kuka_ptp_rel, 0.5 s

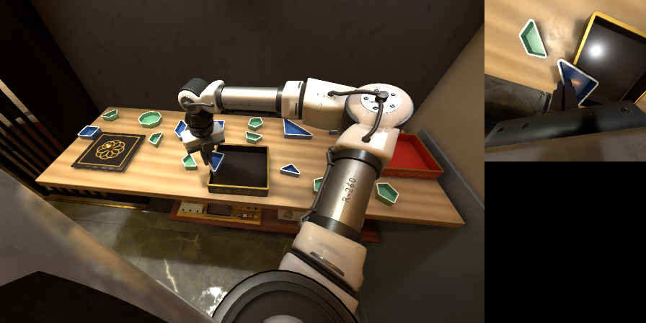R joints 10 108 -93 110 -74 81 43, 564 335 85, 0 0 -100, 82 -57 0, 2. Torso joints 605. Base. Head 28 48. Camera 239 37 555, 59 31 -74, 47 -88 0

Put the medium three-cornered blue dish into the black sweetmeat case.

PTP_REL {A1 6.48, A2 1.69, A3 0.27, A4 3.79, A5 0.82, A6 -1.21, A7 17.48}
GRIP(0.0)
